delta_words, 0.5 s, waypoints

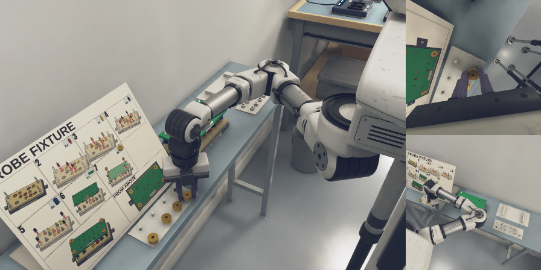R -50 689 632, 0 100 0, 99 0 16, 25. Base. Camera 710, -1 61 79, 100 1 0

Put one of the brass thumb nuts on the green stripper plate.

R up 24 away 1 tipaway 0 close 25
